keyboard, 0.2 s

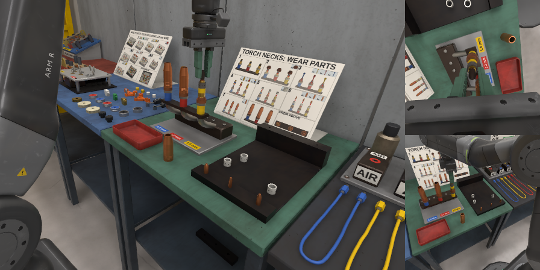R 9 159 716, 0 100 0, -83 0 -55, 19. Base. Camera 390, 2 45 89, 100 -5 0

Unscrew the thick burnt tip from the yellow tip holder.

> e26
